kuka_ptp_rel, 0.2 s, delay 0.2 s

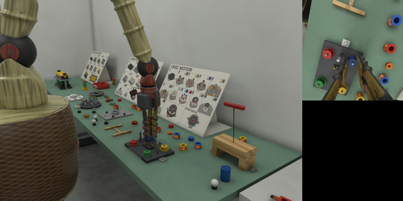R joints 12 15 42 103 0 19 48, 476 -97 39, 1 0 -100, 87 50 0, 24. Torso joints 260. Base. Camera 98 -934 449, 40 87 -28, 91 -42 -1

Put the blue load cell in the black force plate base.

GRIP(35.8)
